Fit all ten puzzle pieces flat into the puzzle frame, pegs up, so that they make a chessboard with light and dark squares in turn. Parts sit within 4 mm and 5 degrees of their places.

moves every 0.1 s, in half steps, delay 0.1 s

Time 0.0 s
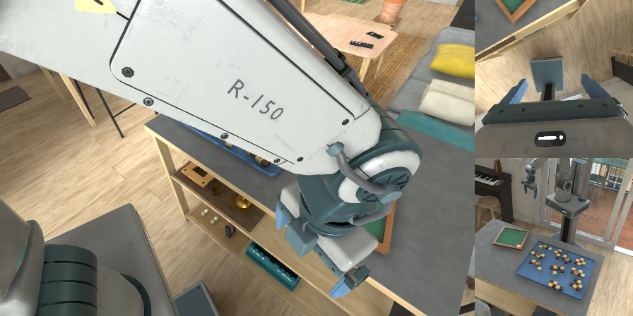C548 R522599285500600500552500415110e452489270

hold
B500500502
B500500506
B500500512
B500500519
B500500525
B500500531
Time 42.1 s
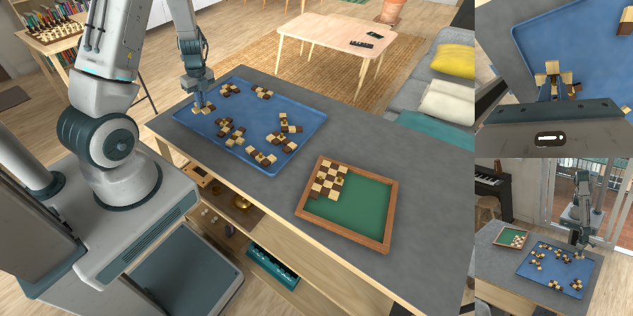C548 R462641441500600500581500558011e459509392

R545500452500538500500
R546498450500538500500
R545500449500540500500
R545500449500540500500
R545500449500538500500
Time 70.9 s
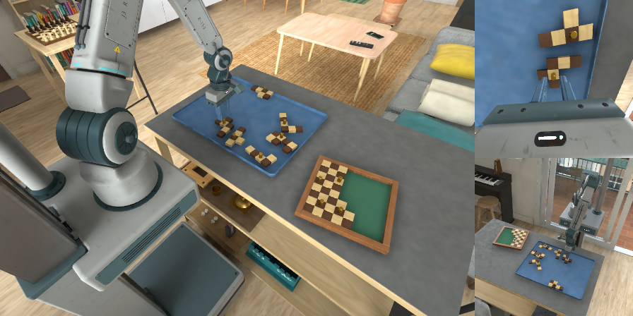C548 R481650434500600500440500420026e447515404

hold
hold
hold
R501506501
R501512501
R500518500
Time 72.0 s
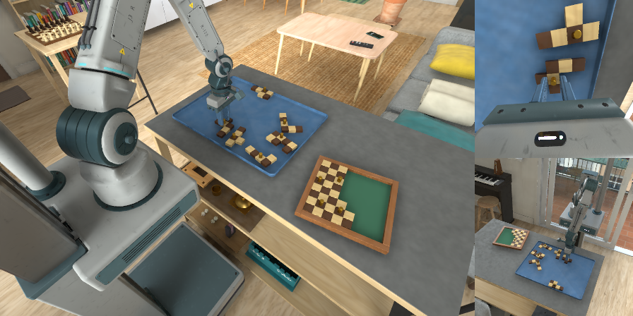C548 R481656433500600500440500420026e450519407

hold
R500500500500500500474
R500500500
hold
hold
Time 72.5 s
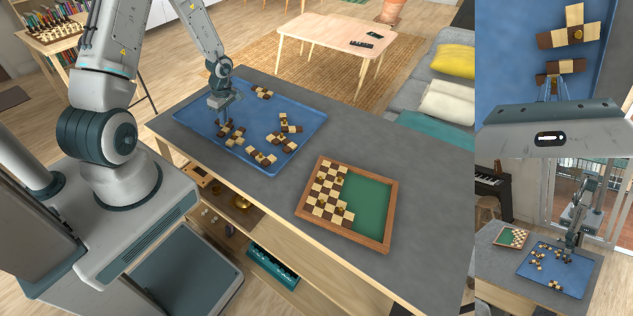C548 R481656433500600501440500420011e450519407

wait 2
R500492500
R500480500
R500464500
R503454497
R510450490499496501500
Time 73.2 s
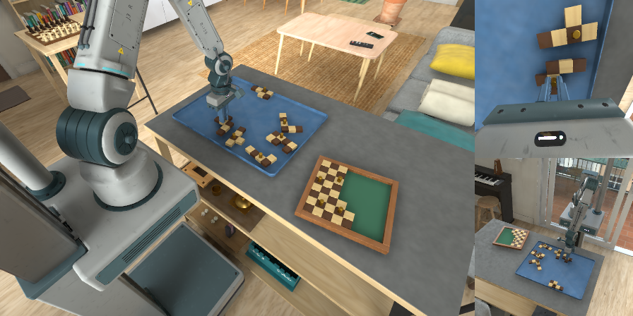C548 R481652433500600501440501420011e449517405

R520450480499490501500
R538460464500480500500
R553472449500472500500
R566486436500466500500
R573494432499464499500
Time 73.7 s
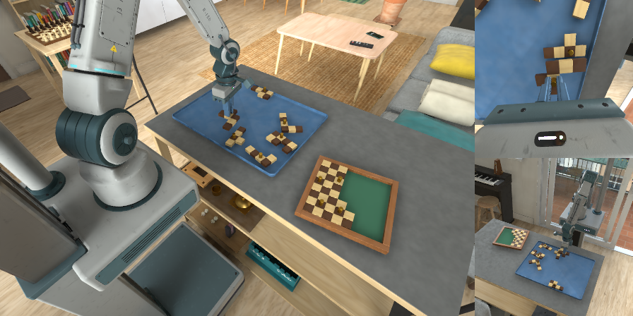C548 R488642427500600500451500413011e450510396

R576500429499462499500
R576500429500462500500
R574500427500462500500
R574498427500462500500
R576498429500460500500
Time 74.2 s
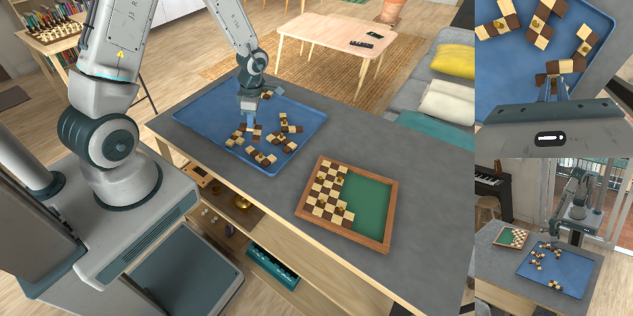C548 R508641408500600500483500401011e466509386

R576500429500460500500
R576502426500462500500
R574500427499462499500
R572498427499462499500
R573498429500462500500
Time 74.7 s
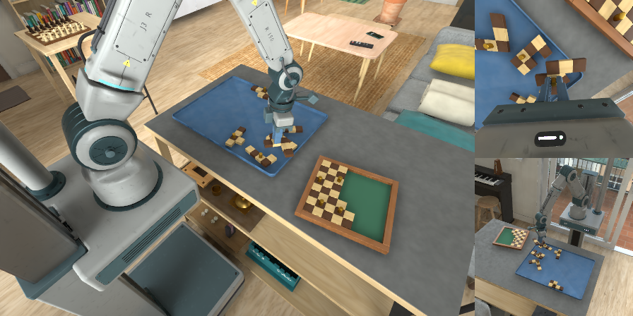C548 R528641390500600500518500402011e480510373

R574498427500462500500
R574500427500460500500
R574500427500460500500
R574500427500462500500
R574500427500462497500
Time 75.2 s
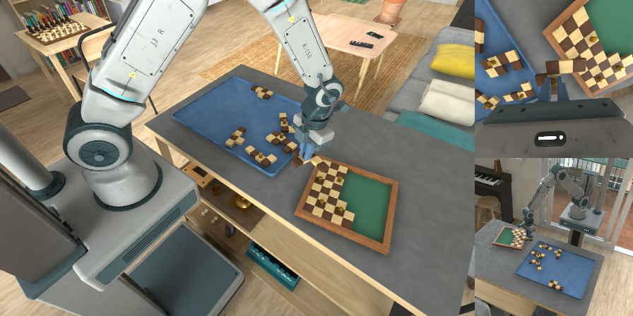C548 R547641371499600500551500414011e491515359

R573500429500462497500
R573500429500462500500
R574500430500462500500
R569504436500464500500
R560510444499470499500
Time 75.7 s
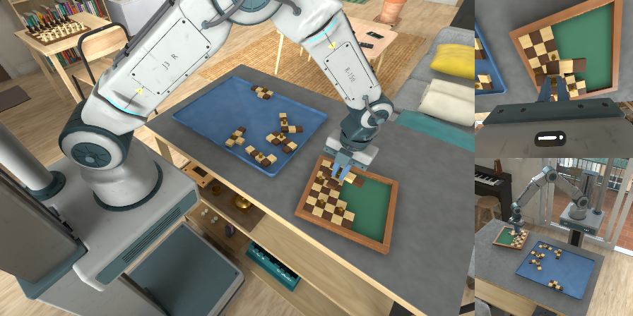C548 R566641353500600500577500437011e501523346

R542516460499478499500
R527522476501486499500
R511524489
R503526497
R499526501
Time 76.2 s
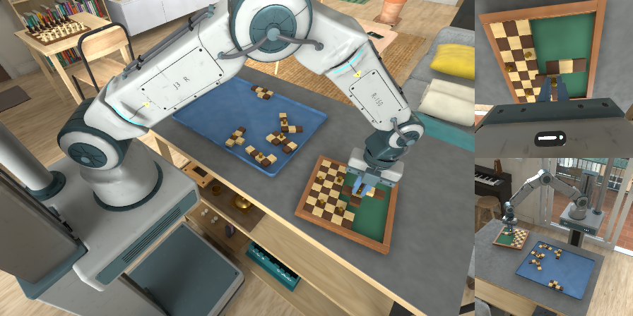C548 R576645344500600500587500451011e508531339

R499526501
R500518500
R500512500
hold
hold
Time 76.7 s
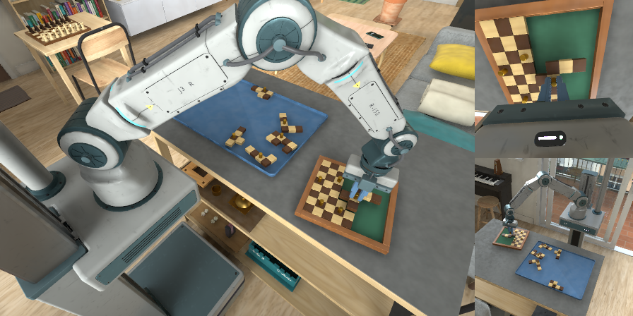C548 R576651344500600500587500451011e510534339

hold
hold
R500500500
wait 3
R500502500
R500504500
R500508500
R499510499
R499512499
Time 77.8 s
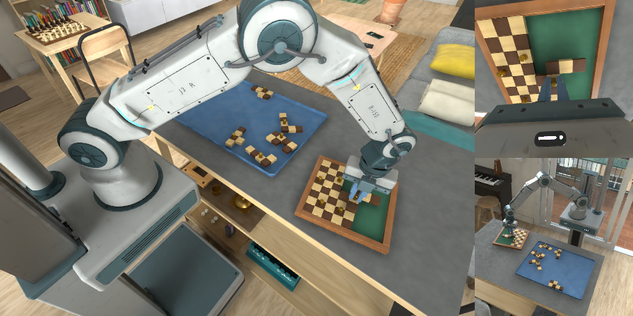C548 R576652344500600500587500451011e510535339

R499510499
R500508500
R499506501
hold
hold
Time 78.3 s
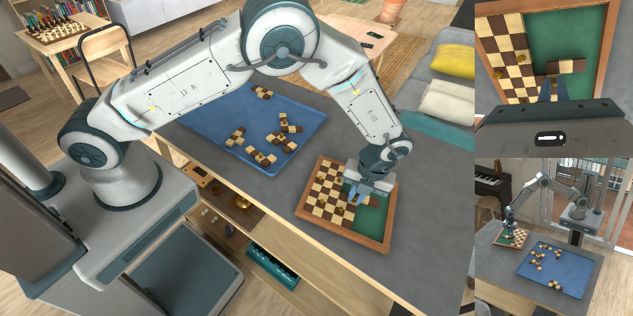C548 R576655344500600500587500451011e511537339

hold
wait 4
R500502500499500501515
hold
R500500500500500500500
hold
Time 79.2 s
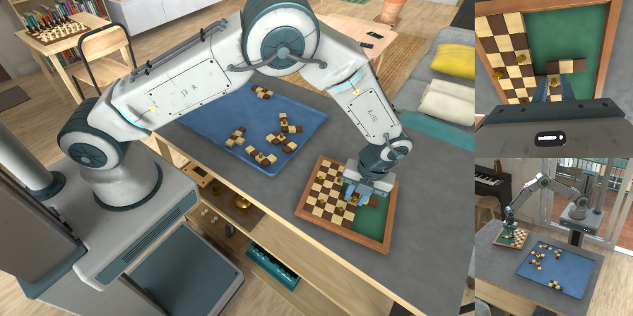C548 R576655344500600500587500451026e511537339

hold
R500500500
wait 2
R500492500
R500484500
R500474500
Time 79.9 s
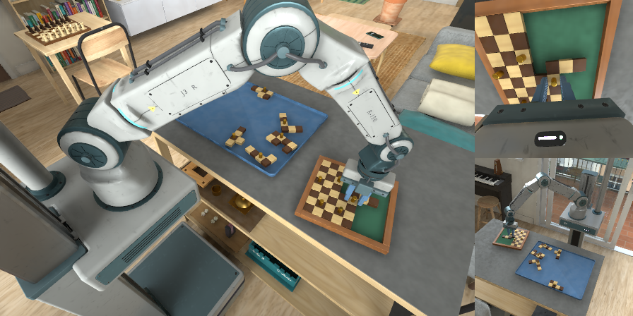C548 R576654344500600500587500451026e511536339

R499466501
R494460506500496500500
R482462513500490500500
R466470523500482500500
R454480533500474500500
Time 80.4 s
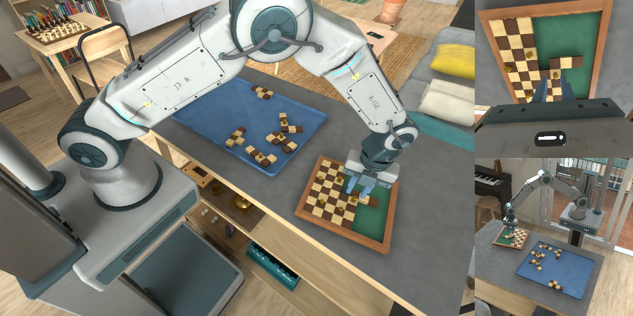C548 R575646345500600500589500454026e507530339

R442490541500468500500
R435496546500464500500
R432498549500464500500
R432500549500464500500
R434500547499464501500
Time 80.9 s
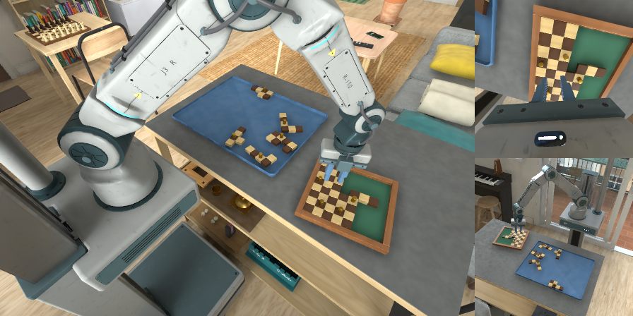C548 R560643355501600500598499480026e500521342

R435500546500464503500
R435500549501464501500
R432500549500464500500
R434500550500464500500
R435500551500464500500
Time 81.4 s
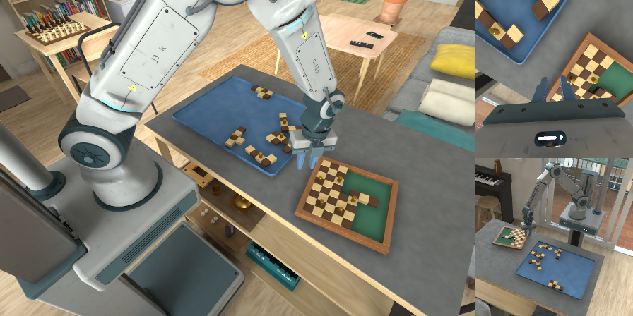C548 R543643367500600500599500513026e493514346

R435502549500464500500
R434502550500464500500
R434504547500464500500
R435508546500464503500
R441514543500466503500
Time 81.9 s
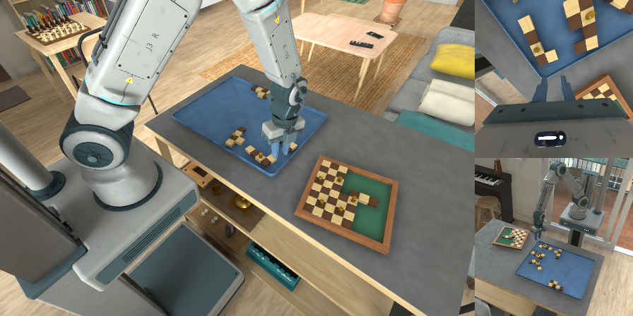C548 R525644380501600500590499544026e488510353

R448520539500472500500
R462522527500480500500
R476522516500488500500
R492518506
R497514503
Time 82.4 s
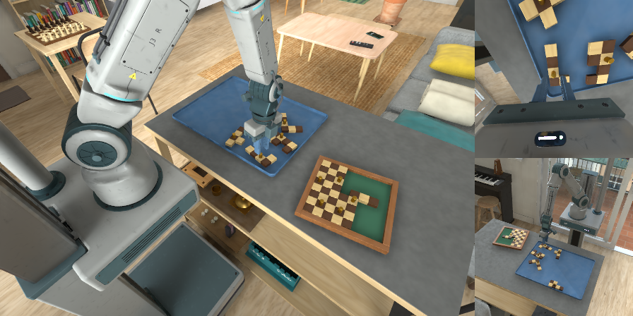C548 R514649389500600500578500563026e487511360

hold
R500502500
hold
hold
R501506499
R503512497
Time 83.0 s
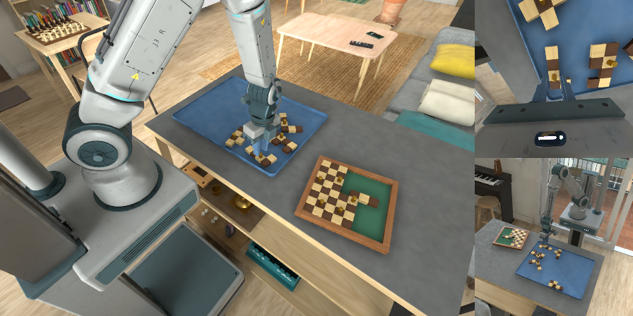C548 R513651389500600500578500563026e488512361

R501518499
R501522499
R500520500
R500516500
R500510500
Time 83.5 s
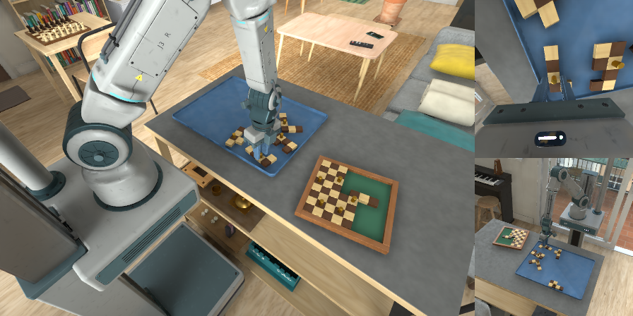C548 R514655389500600500578500563026e490515363

hold
hold
R500500500500500500475
hold
hold
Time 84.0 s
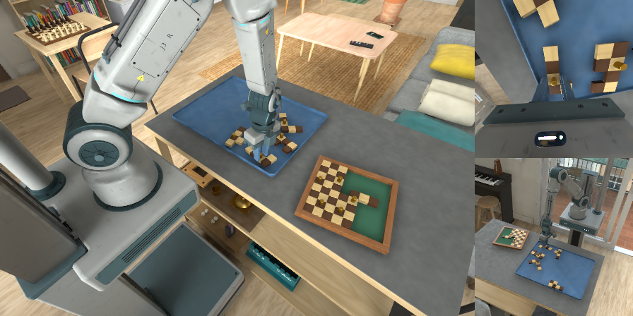C548 R514656389500600500578500563024e491516364

hold
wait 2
R500490500
R500480500
R500464500
R500454500
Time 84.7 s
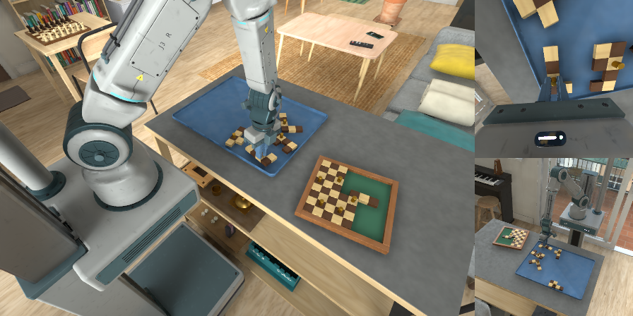C548 R514654389500600500578500563011e490515363

R504448499500504500500
R507450496500510500500
R517460491500520500500
R525472489500528500500
R531486486500534500500
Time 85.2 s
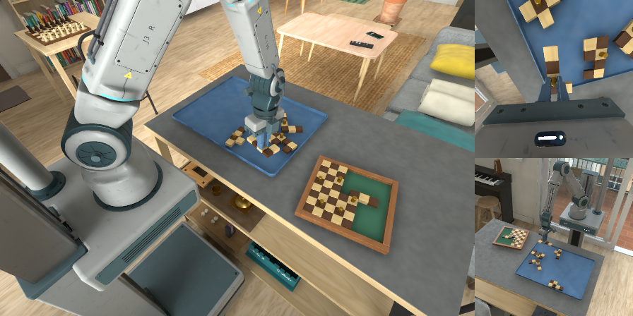C548 R515642388500600500582500557011e483508356

R534496483500538500500
R535500484500540500500
R534500483500540500500
R534500483500540500500
R535500481500540500500
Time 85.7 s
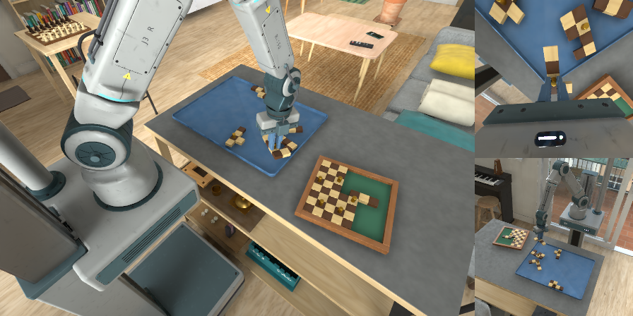C548 R524641384500600500596500527011e485508355

R535500481500540500500
R534500483500540500500
R534498483500540500500
R535498484500540500500
R534500483500540500500
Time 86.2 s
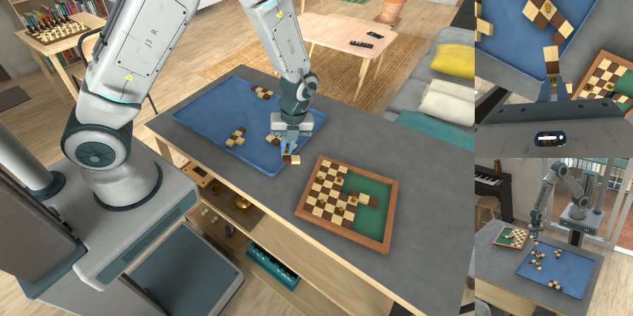C548 R533641379500600500600500491011e487511355

R534500483500540500500
R534500483499540499500
R534500483499540499500
R535500484500538500500
R535500484500538500500
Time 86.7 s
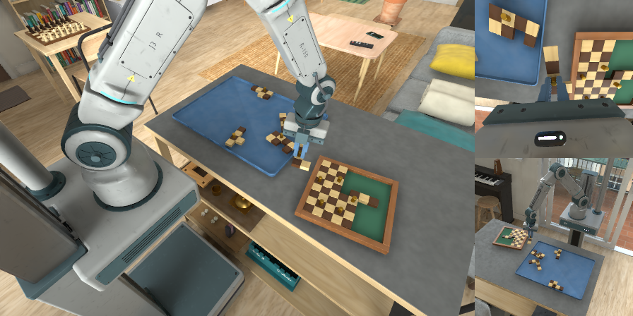C548 R542641375500600499590500456011e490513356

R535500481500540500500
R532500484501540499500
R534500483501540499500
R534502483500540500500
R534500483500540500500
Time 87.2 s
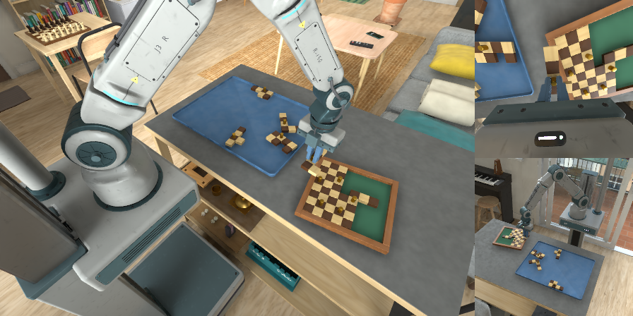C548 R551641370500600500569500427011e494516357

R534500486500540500500
R534498483500540500500
R534500483500540500500
R534500483499540499500
R535500484499540499500
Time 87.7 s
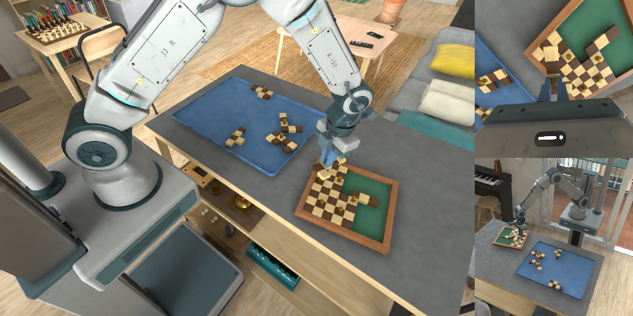C548 R560641366500600500538500408011e497521358

R535498484500538500500
R534500483500538500500
R535500481500540500500
R532500481500540500500
R534498483500540500500
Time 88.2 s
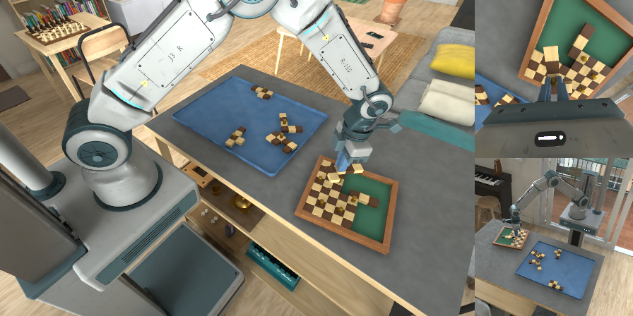C548 R569641362500600500503500400011e501526360

R534500483501540499500
R534500483500540500500
R534500483500540500500
R531504486499536499500
R527510487499530499500
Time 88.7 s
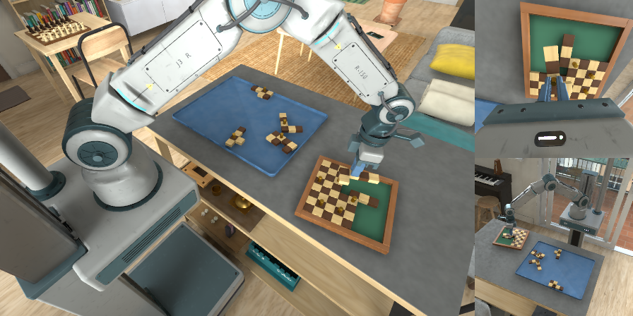C548 R578641357499600500468500405011e505532360

R518516490500522500500
R511522494501514499500
R506526497
R503528500500502500500
R500526500
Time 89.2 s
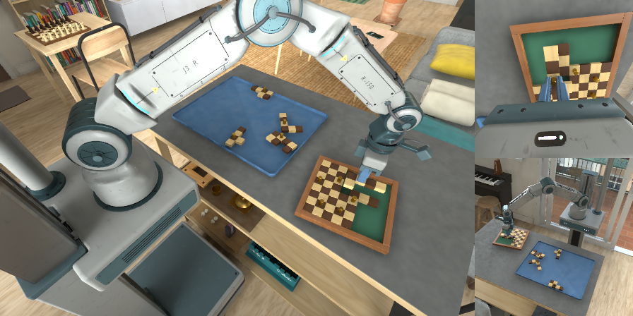C548 R582645355500600500451500413011e509537361

R500524500
R500518500
R500512500
R500506500
hold
